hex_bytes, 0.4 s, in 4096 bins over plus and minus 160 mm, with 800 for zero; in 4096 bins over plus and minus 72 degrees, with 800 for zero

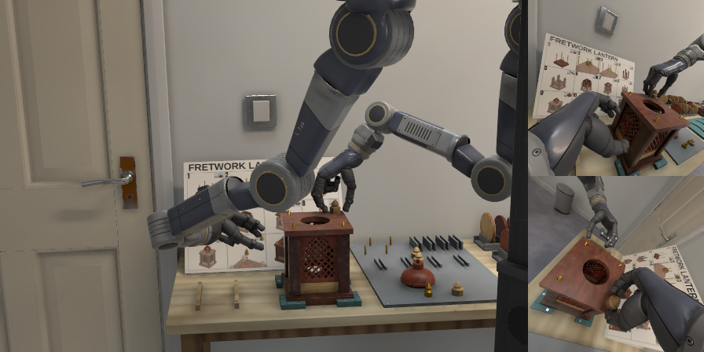R 158 397 1468, 1 100 1, -100 1 7, 34, tips 15 23 124, 24 71 125, 6 71 126, -10 41 65, -21 39 58. L -26 437 1368, 86 49 14, 3 22 -98, 51, tips 15 -14 125, 24 -80 126, 6 -80 126, -10 -40 66, -21 -39 59. Base. Camera 581, -1 21 98, 100 3 0

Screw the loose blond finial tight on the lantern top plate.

7F58008077FA7F730AA508008008008008008008008008008007EC8018008008007FD7FC80180080080076F800800800800800800800800800800800800800800800800800800
